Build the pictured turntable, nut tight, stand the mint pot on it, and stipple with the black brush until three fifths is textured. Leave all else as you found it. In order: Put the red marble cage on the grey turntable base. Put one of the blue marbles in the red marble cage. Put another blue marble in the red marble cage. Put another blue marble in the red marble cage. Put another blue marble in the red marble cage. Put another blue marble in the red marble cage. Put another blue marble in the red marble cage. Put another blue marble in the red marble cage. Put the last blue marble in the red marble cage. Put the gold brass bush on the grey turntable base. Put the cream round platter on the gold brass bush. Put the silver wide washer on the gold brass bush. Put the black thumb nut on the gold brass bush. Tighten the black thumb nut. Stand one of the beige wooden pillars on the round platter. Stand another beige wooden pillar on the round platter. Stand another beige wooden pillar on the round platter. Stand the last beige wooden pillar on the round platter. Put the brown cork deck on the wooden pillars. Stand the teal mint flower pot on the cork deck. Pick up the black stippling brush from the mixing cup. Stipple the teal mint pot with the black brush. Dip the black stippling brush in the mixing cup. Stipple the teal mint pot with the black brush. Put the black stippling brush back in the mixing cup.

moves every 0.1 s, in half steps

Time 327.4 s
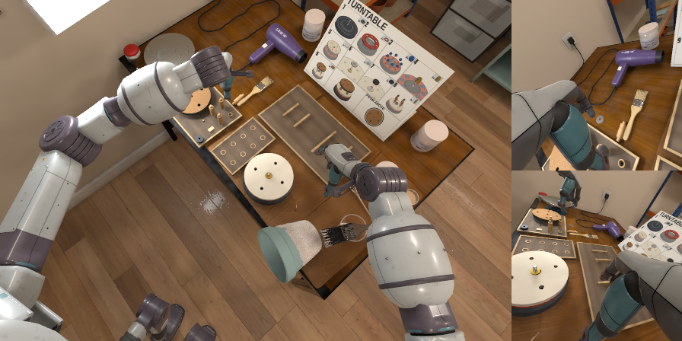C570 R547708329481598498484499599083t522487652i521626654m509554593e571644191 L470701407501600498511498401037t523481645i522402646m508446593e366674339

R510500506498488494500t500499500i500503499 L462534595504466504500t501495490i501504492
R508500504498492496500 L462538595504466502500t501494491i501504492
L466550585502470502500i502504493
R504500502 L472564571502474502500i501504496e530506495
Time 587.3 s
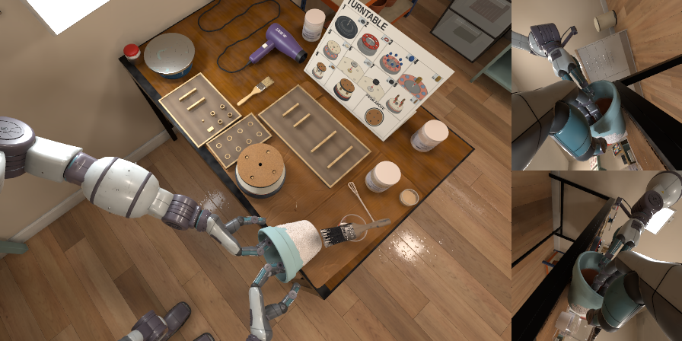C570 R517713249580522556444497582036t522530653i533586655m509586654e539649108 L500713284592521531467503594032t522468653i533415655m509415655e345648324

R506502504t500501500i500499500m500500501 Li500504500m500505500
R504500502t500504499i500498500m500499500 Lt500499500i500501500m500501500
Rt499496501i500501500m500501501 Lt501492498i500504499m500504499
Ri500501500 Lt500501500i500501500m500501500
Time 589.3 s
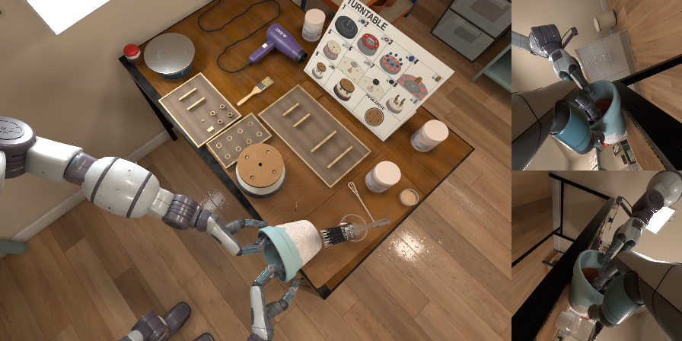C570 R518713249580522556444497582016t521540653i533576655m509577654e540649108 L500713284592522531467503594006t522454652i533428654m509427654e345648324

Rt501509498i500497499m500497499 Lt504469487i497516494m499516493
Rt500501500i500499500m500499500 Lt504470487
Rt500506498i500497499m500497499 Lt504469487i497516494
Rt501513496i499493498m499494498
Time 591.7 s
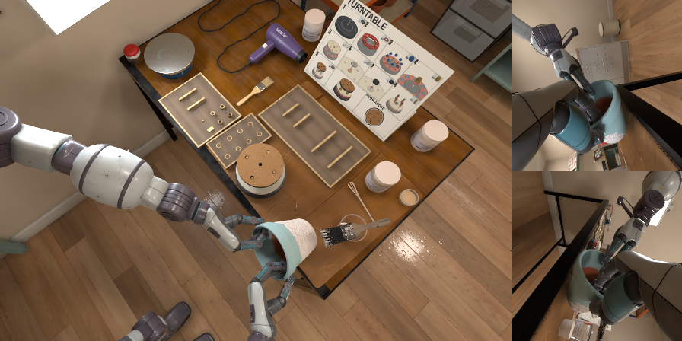C570 R515707251574540553444495582005t522547652i534572654m509573654e544641109 L497707285587541529466506594004t522454653i533429654m510428654e342640328

R496476508490500518500 L496474508490500518500e510460518
R498478510490500518500 L496480506490498518500e514458520
R500476512492498518500 L498476508490498516500e514456520
R498478510490498518500 L494480508490498518500
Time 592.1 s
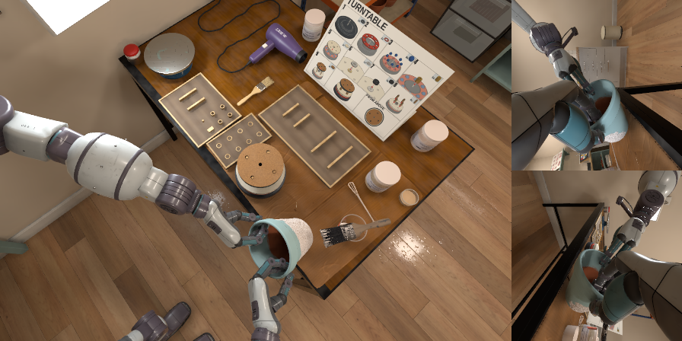C570 R514703253567555551444492582005t522547652i534572654m509573654e547635111 L496703287579555526464508593004t522454653i533429654m510429654e345632331

R498480508492498516500 L496478506490500516500
R498480508492500514500 L496480506492498514500
R498484506494500512500 L498484504494498512500
R498486506494500510500 L496486504496500510500
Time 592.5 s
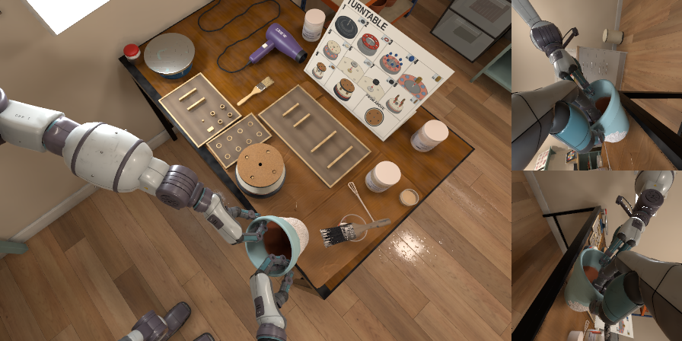C570 R514700255560564548444491582005t522547652i534572654m509573654e550630113 L495699288573565524462509592004t522454653i533429654m510429654e346626334

R496492502
hold
hold
hold
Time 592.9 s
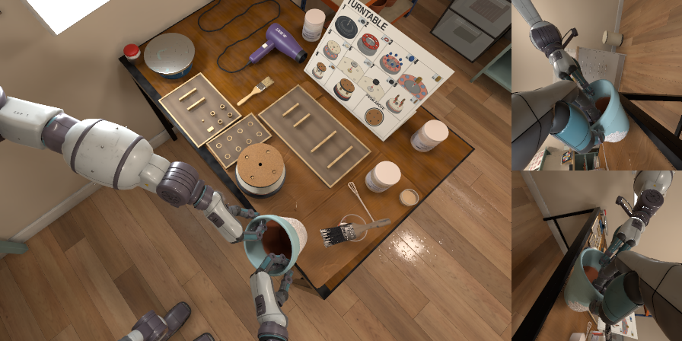C570 R514699255558567547444491582005t522547652i534572654m509573654e551629113 L495699289571567522462509592004t522454653i533429654m510429654e347624334

R500494504500498502500e506488508 L500494504498498502500
R502492506496498504500 L502492506496498506500
R506490512494498508500 L502490510494498508500
R506488514492498510500 L504488512494496510500
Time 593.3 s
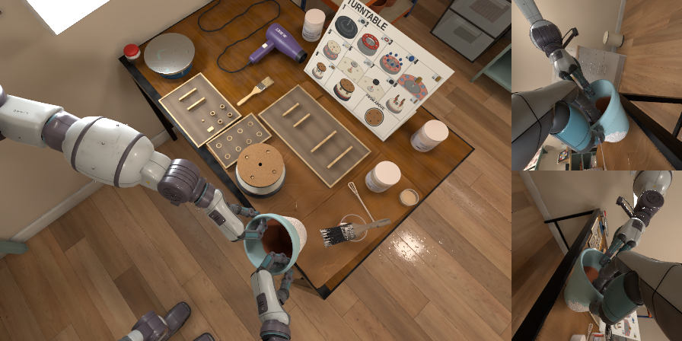C570 R514698256555569546443490582005t522547652i534572654m509572654e552625115 L495698290568570521461510592004t522454653i533429654m510429654e348624335

R508486516492496514500 L502486516492496514500e512480506
R510482518490496516500 L504482518490496516500
R511480522490496518500 L504480518490496516500t502470487m498515492
R508484520488496516500 L504486518490496518500
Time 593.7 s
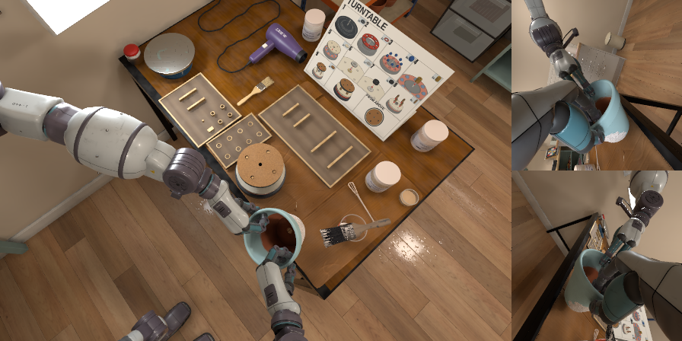C570 R516696260546578543442489581005t522547652i534572654m509573654e555617119 L495696293560578518457511590004t522454653i533429654m510429654e350620336

R511480522488496516500 L506482518490496516500
R511478522488496516500 L506480518490494516500
R510480520488496518500 L504480518490494518500
R510480520488496518500 L504478516490494518500
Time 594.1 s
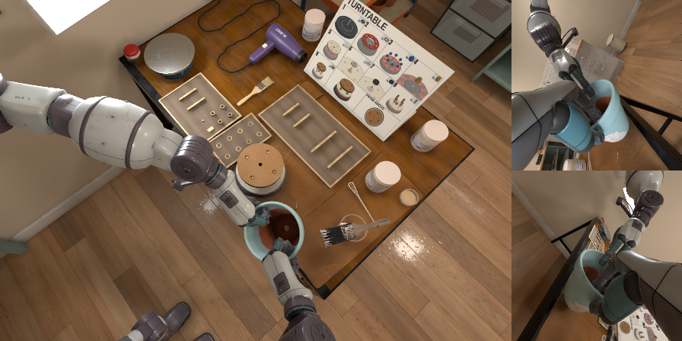C570 R517693263536585539441489580005t522547652i534572654m509572654e558606126 L496693296551585515454512588004t522454653i533429654m509429654e354618337

R513476522488496518500 L506478518488496516500
R513474524488496518500 L506476520488496516500
R511468526488494516500t503528488m498485492 L507470522490494516500
R511466524488494516500 L504466520490494516500
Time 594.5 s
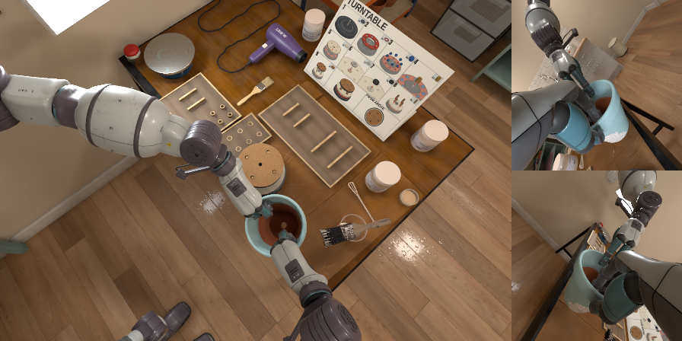C570 R519689268522592532440487579005t522547652i534572654m509572654e560589137 L497689300538592508449513585004t522454653i533429654m509429654e358615338

R507466522490494512500e486366586 L502466518492494514500
R508470518492498508500e480386577 L500472514494496510500
R510476514494500504500e487442540 L500476512496496508500
R510476512494500506500 L502478510496496506500
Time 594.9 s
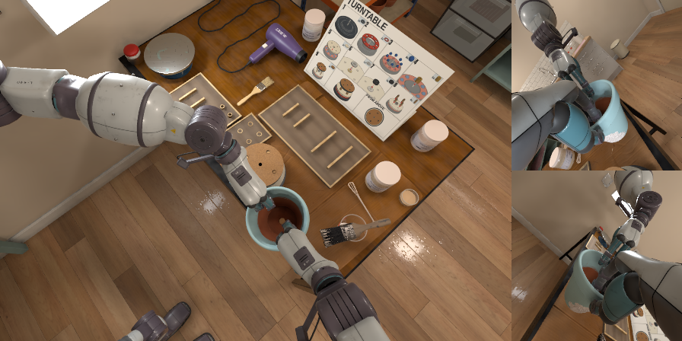C570 R520683272515595528439487578005t522547652i534572654m508573654e557567151 L497684303530595505445513583004t522454653i533429654m509429654e360612338

R508470514492498510500 L502468514494496508500
R510458520490494512500 L504460518492494510500
R511452526492494512500 L503452524492494512500
R509454532492494512500e504532504 L499454528492494512500
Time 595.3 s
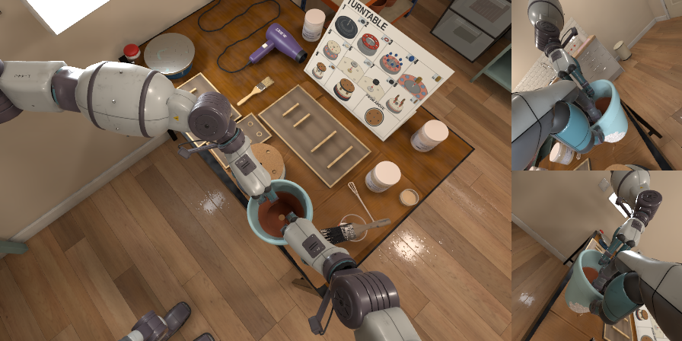C570 R522678275508597523437487577005t522547652i534572654m508572654e559579146 L498678306525597501442514580004t522454653i533429654m509429654e362609339

R503460536494494510500 L493458532494494508500e502474504
R499462540496494506500 L489462534496494506500
R493464540498496502500 L485464538498494504500
R489468540498496500500 L481470538500494502500
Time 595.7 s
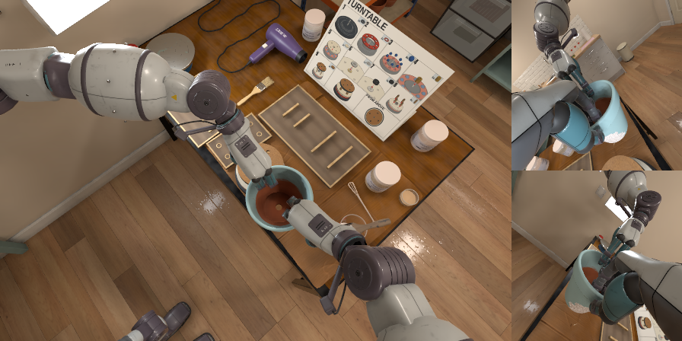C570 R522670284501598520434486574005t522547652i534572654m508573654e559581151 L496669313519598498438514577004t522454653i533429654m509429654e361605340

R485472542500496500500 L479476541
R487476546500496500500e495494546 L479478547500496500500
R487484548 L481486548500496500500
R487490550500498500500 L479492549500496500500
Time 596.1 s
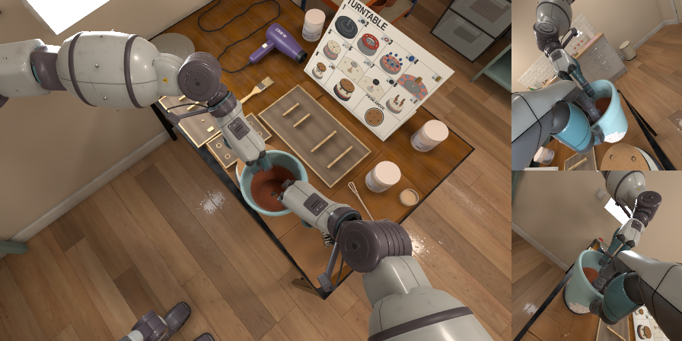C570 R519666292500598519432486572005t522547652i534572654m508573654e558580161 L493666320519598498436514575004t522454653i533429654m509429654e357604339

R487494550 L481494548502496500500
R487498550500498500500e489506550 L481498546
R489504548500498498500 L483504546502498502500
R491504550502498498500 L483504546500496500500
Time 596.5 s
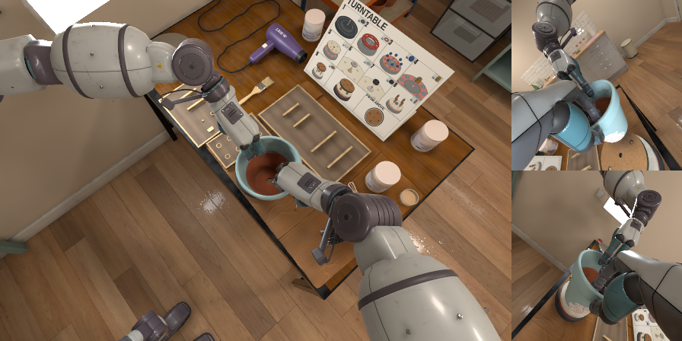C570 R516665303500598519431486571005t522547652i534572654m508573654e556582171 L489665331519598499434514574004t522454653i533429654m509429654e354604339

R491508548502498500500 L483506548
R491506548500498500500e487514548 L483504548
R491504544 L485502546502498502500
R491500542 L485502542502496502500
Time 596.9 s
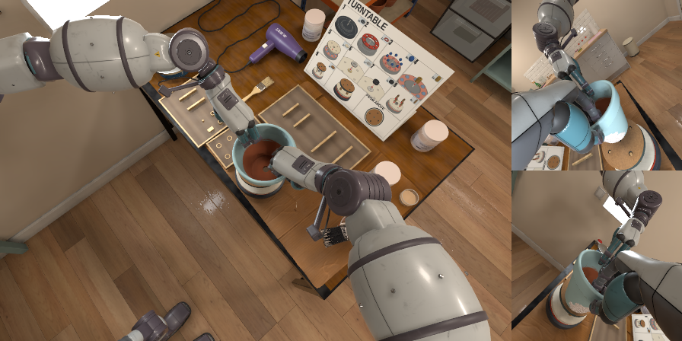C570 R514667312499598519429486569005t522547652i534572654m508573654e554585181 L487667340519598499433514573004t522454653i533429654m509429654e353605339

R493502534502500500500 L487500534
R495500528502498500500e489506528 L489500528
R496500518 L492500520
R498498514500500498500 L494500514502498500500
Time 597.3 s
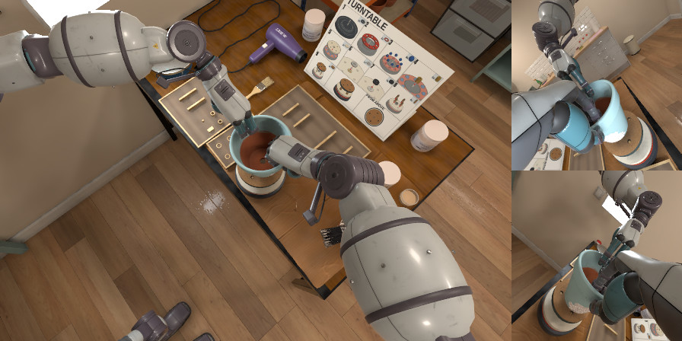C570 R512668320499598520428485568005t522547652i534572654m508573654e551587187 L484668347519598499432514572004t522454653i533429654m509429654e353605339

R498500506 L496500506
hold
hold
hold
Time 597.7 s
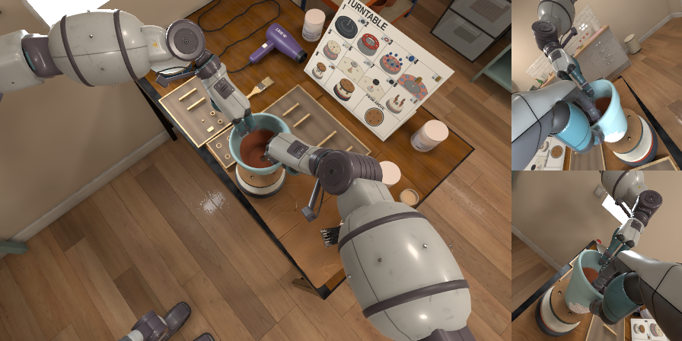C570 R512668321499598519428486568005t522547652i534572654m508573654e551587189 L484668348519598500431513571004t522454653i533429654m509429654e352605339

Rt502528488
R500498498
R500500498 L498498500
R500502498500500502500 L498502500500500502500
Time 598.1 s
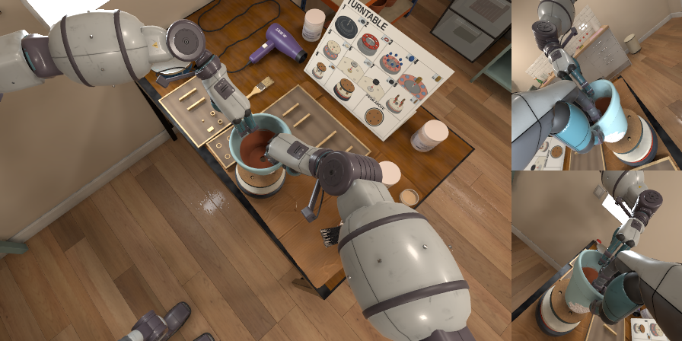C570 R512668321499598519428486568005t522547652i534572654m508573654e551587188 L484668348519598500431513571004t522454653i533429654m509429654e352605339

R500506498498500504500 L498504500498500504500
R500510498 L498506498498500504500
R500512498498500504500 L498508498498500504500
R500512496498502504500 L498510498498500506500
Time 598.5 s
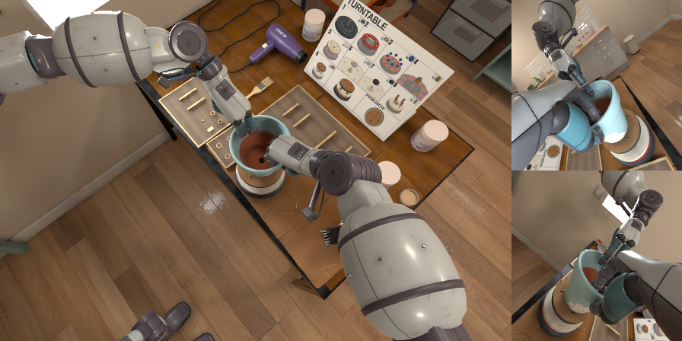C570 R512671321497598518429485568005t522547652i534572654m508573654e551590189 L484670348517599499431513571004t522454653i533429654m509429654e354606339

R500510496498502504500 L500508498
R502506496498500504500 L500504498498500504500
L500502498
R500502498498500502500 L500500498
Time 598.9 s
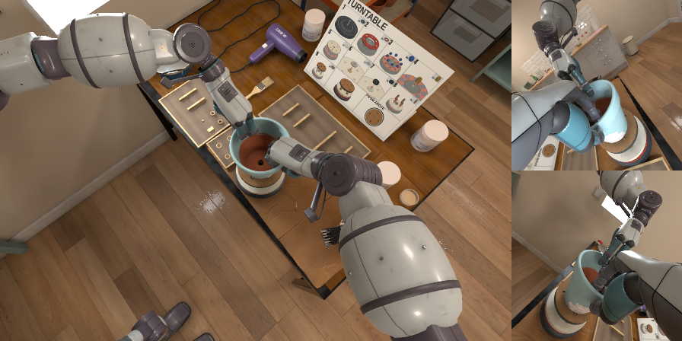C570 R512673321494598517429484569005t522547652i534572654m508573654e551593189 L484672347514599497430512571004t522454653i533429654m509429654e355607339

R500498498
hold
hold
L498496500
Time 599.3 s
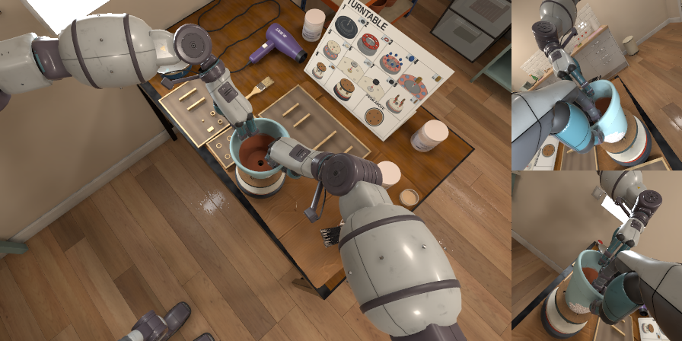C570 R512673320494598517429484569005t521547652i534572654m508573654e551594189 L484672347514599497430512571004t522454653i533429654m509429654e356607339

hold
hold
R500498498 L498498500
R500498500 L498500502
R500500500 L498500502500500502500
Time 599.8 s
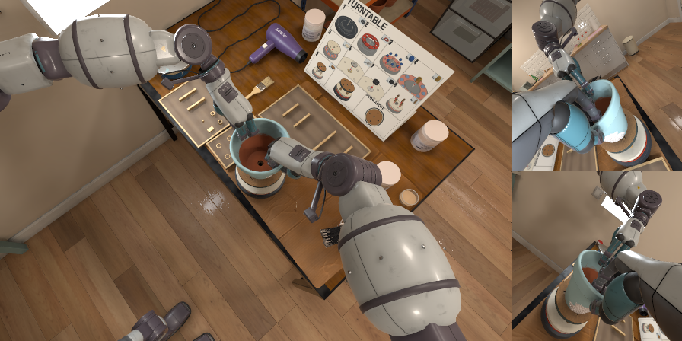C570 R512674321494598517429484569005t522547652i534572654m508573654e551594189 L484673348514599497430512571004t522454653i533429654m509429654e356607339

R500500500 L498500502
R500502498t503527488i497485494m500484491 L498502500
R500502498498500500500 L498504500
R500502500 L498504500498500500500
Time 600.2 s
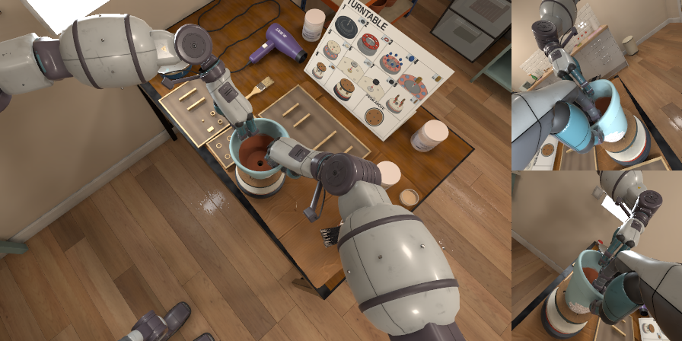C570 R512674321493599516429484569005t522547652i533572654m510572653e551594189 L484673348513599497430512571004t521454653i533429654m509429654e356607339

R502504500m498485492
L498506500
hold
hold
hold
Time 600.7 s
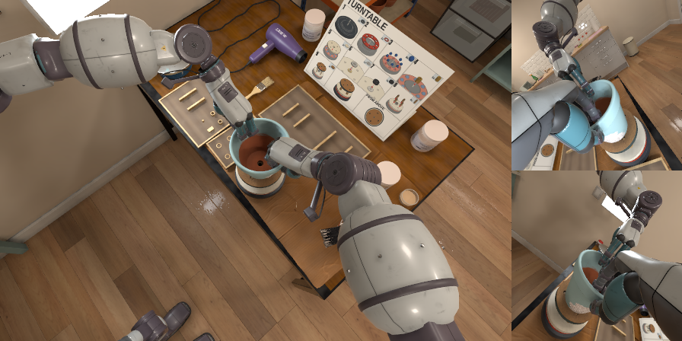C570 R512674321493599516429484569005t522547652i533572654m509572653e551594190 L484673348514599496430513571004t521454653i533429654m509429654e356607339

Rt502518493i498490496m500490495 L498504500
Rt500504499i500498499m500497499 L498502500
R500502498t500499500i500501500m499500500 L498500500
Rm499500500 L500498500
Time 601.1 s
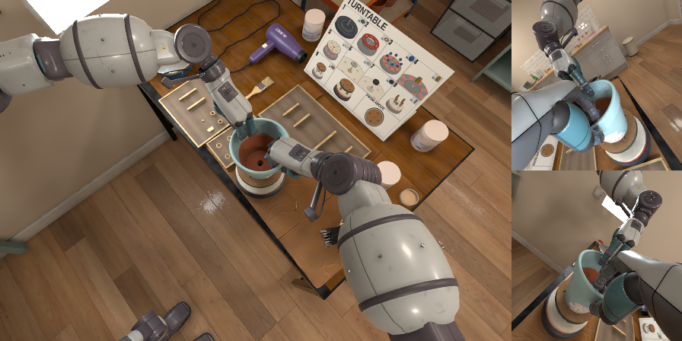C570 R512674321493599516429484569008t521545652i533573654m508574654e551594190 L484673348513599496430512571004t521454653i533429654m509429654e356607339

R500500500
R502500500t500500499i500500499m500500499
Rt500497500i500503500m500503500
Rt500491500i500508500m500508500
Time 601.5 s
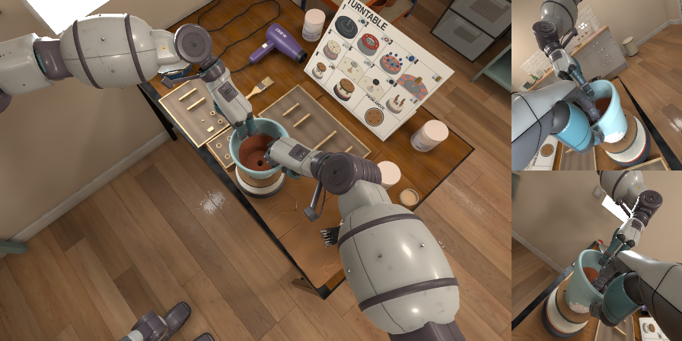C570 R512674321494599516429484569010t521544652i533575654m508575654e551594189 L484673348513599496430512571004t522454653i533429654m509429654e356607339

Rt500486501i500513501m501513500
Rt500487501m501511500
Ri501506501m500505501
hold
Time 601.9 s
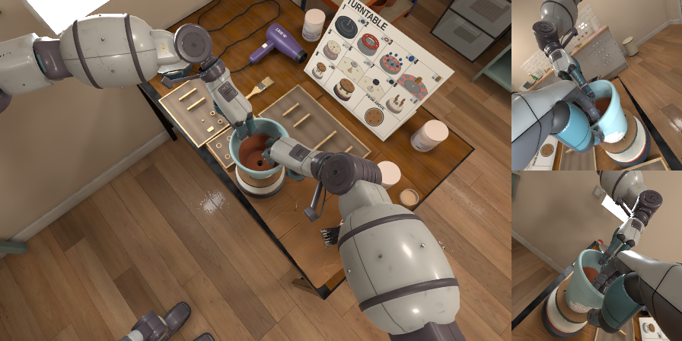C570 R512674321494599516429484569037t521530653i534587655m509587655e551594189 L484673348513599496430512571004t522454653i533429654m509429654e356607339

hold
R500498500
R500488500e500486500
R500476500t500499501m500501500
R500460500
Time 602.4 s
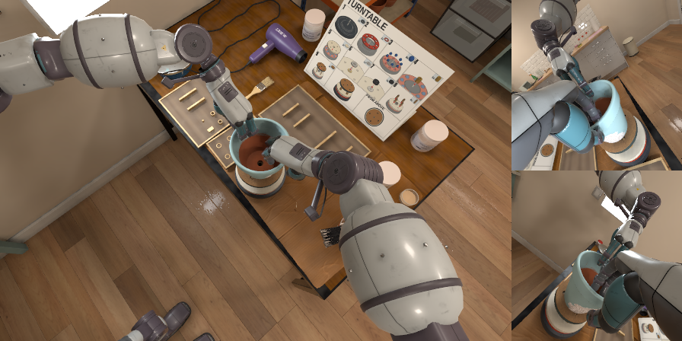C570 R512671321494599516429484569038t521529653i534587655m509587655e551592189 L484673348513599496430512571004t522454653i533429654m509429654e356607339

R500454498i500501500
R516444494498504500500e506464488
R534446487496508500500 Le502492502
R559466477496514502500
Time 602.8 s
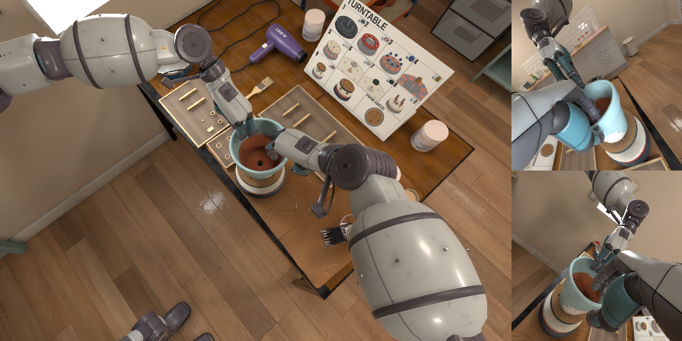C570 R515662319494599515431485571039t521528654i534588655m509588655e552586187 L484673348513599495430513571004t522454653i533429654m509429654e356607339

R575486468494518502500e513480460
R587502462492520500500
R585498464492518500500
R585502464492518500500e511488462
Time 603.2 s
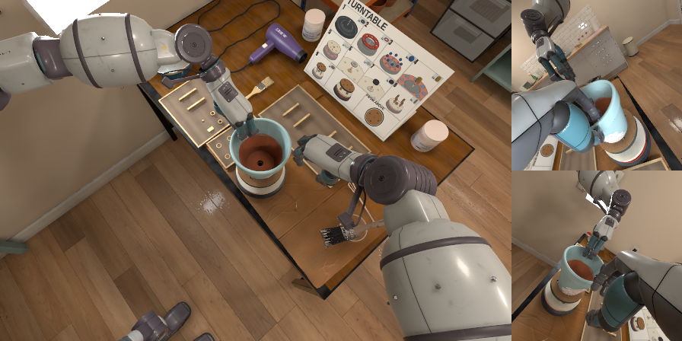C570 R529660313495599512440488579039t521528654i534588655m509588655e554583178 L484673348513599496430512571004t522454653i533429654m509429654e356606339

R583508464492518500500
R585512466494520500500
R585516466494518500500e507500472
R583528462494518500500
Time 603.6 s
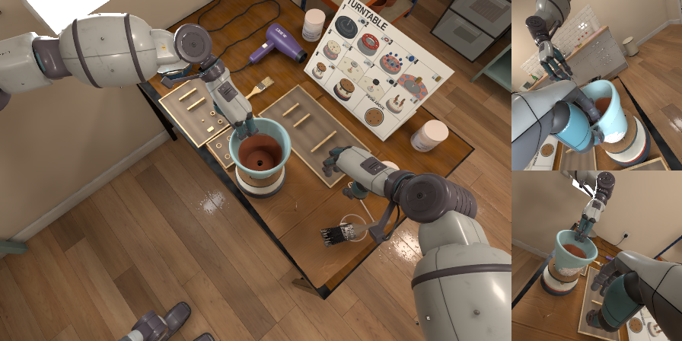C570 R546661306495600508451491587039t521528654i534588655m509588655e556582172 L484673348513599496430512571004t522454653i533429654m509429654e356607339

R579532462494516498500
R571544460494516498500e505514478
R567546462494514500500
R565552462494514500500e504518484
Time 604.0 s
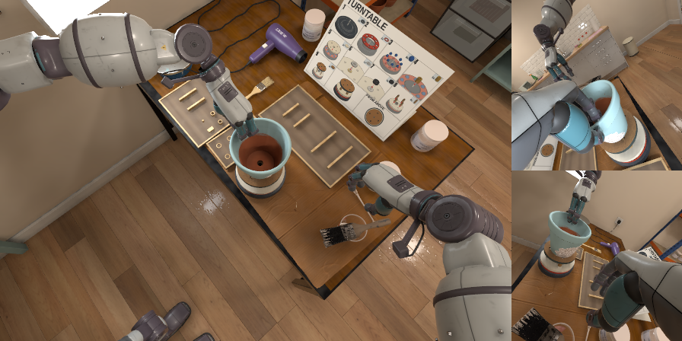C570 R563669297496600504462495592039t521528654i534588655m509588655e557585167 L484673348513599496430512571004t522454653i533429654m509429654e356606339

R565560462494514500500
R561554467496512498500 Li498516493m498515493
R555546471496510498500e502522492
R545536477498508498500
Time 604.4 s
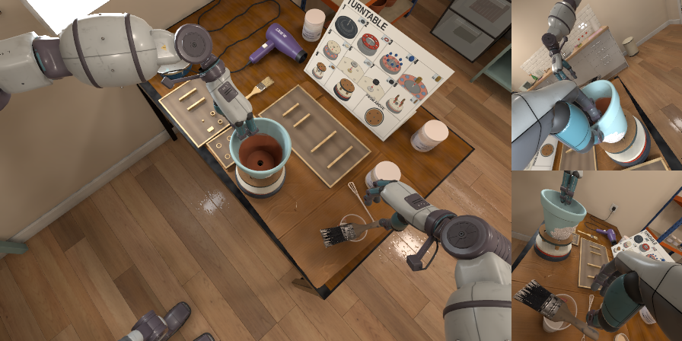C570 R576681290496600500470498595039t521528654i534588655m509588655e558591164 L484673348513599496430512571001t521453652i534431654m509431653e356606339

R536530483498508500500 Li497514494m499514493
R526522487498506500500
R516512492
hold
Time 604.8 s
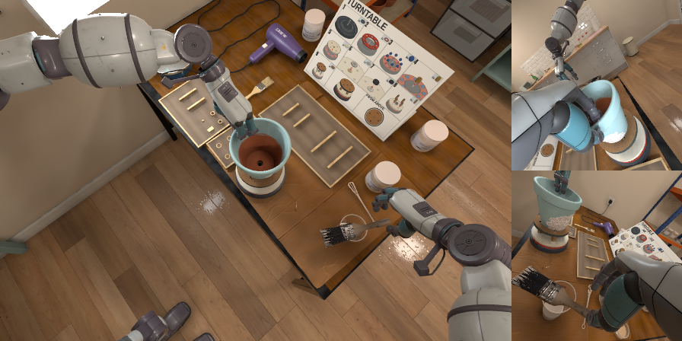C570 R581685287496600499473499596039t521528654i534588655m509588655e558594164 L484673348513599496430512571001t521453652i534431654m509431653e356606339

R502502498
hold
hold
R500504500500502500500
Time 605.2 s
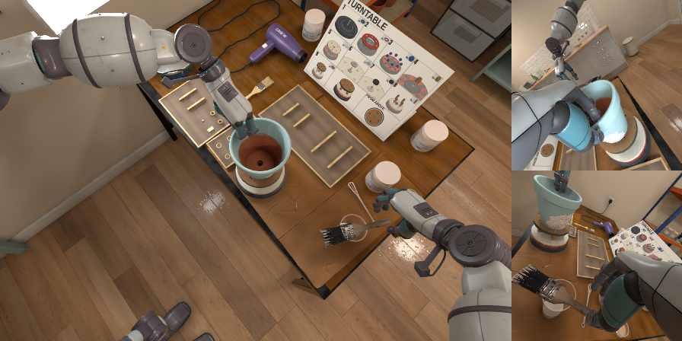C570 R581685287496600499473500596039t521528654i534588655m509588655e558594164 L484673348513599496430512571001t521453652i533431654m509431653e356606339

R500510500
R502516500
R502522500i500499500m500499500e500504506
R504526500500502498500
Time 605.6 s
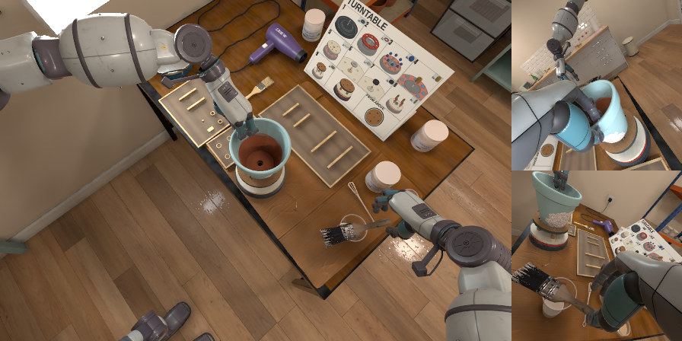C570 R582688287496600499474500597039t521528654i534588655m509588655e558595164 L484673348513599496430512571001t521453652i533431654m509431653e356606339

R504532500t500501500
R504530500500502498500
R506532498
R506526498
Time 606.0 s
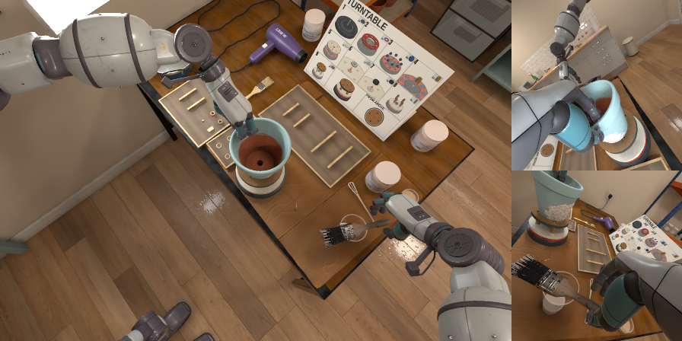C570 R582694287497600499476500597038t521529654i534587655m509587655e558598165 L484673348513599496430512571001t521453652i533431654m509431653e356606339

R502522498500502500500i500499500
R500514500
R500508500
R500504500
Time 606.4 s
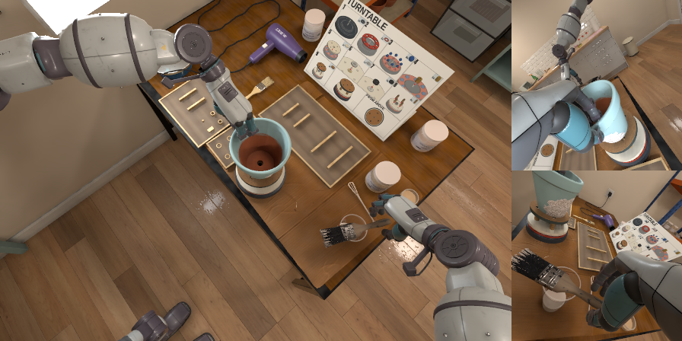C570 R583698287497600499477500597037t521529654i534586655m509587655e558600166 L484673348513599496430512571001t521453652i533431654m509431653e356606339

R500502500
hold
hold
Rt500505500i500496500m500496500
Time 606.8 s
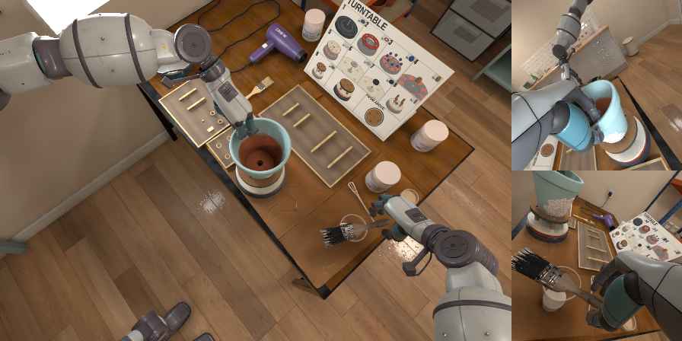C570 R583698287497600499476500597037t521529654i534586655m509587655e558600166 L484673348513599496430512571001t521453652i533431654m509431653e356606339

R498502500t501505499i500497499m500498499
Rt501512497i499494498m500495498
Rt500503500i500497500m500498500
Rt500502501i500497501m501497501
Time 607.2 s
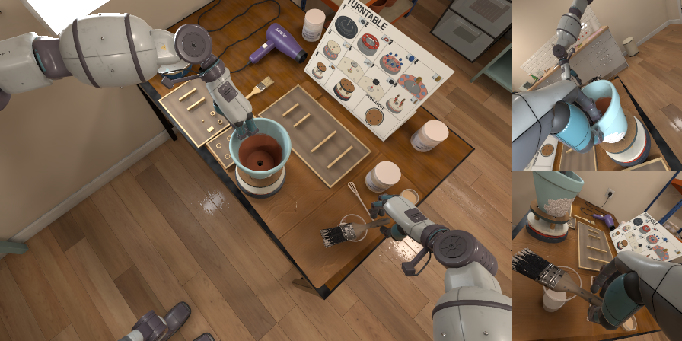C570 R583698287497600499476500597023t522538652i533581654m509582653e558600166 L484673348513599496430512571001t521453652i533431654m509431653e356606339

Rt499499501m501497501
Ri500499500m500499500
Rt501509498i499495499m500495499
Rt500501500i500497500m500498500
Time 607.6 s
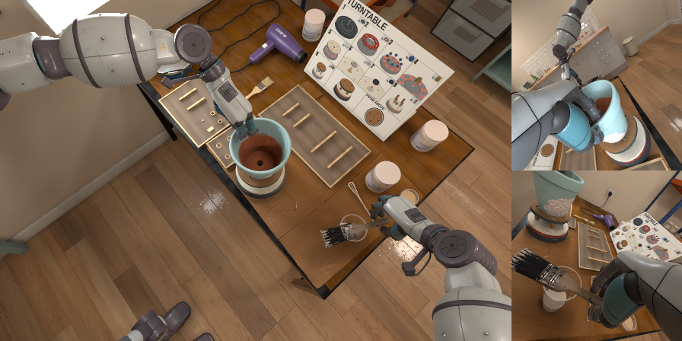C570 R583698287497600499476500597021t521538653i534579655m509580654e558600166 L484673348513599496430512571001t521453652i533431654m509431653e356606339

Rt500503500i500495500m500495500
Rt500499500i500499500m499500500
Rt501509497i499496498m499496498
Rt502518494i499493497m499494497
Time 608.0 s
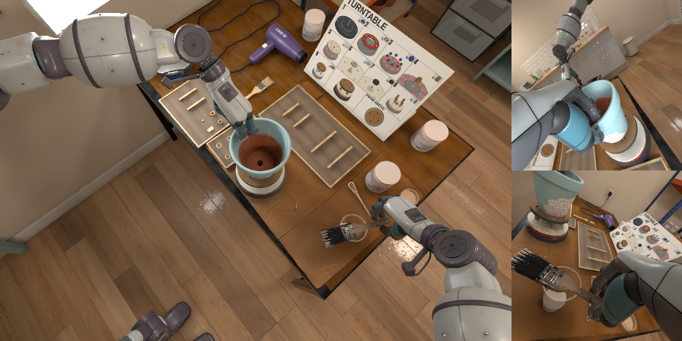C570 R583698287497600499476500597017t522540653i534577655m509577654e558600166 L484673348513599496430512571001t521453652i533431654m509431653e356606339

Rt502522492i499490496m500491496
hold
Rt502519494
Ri498490497
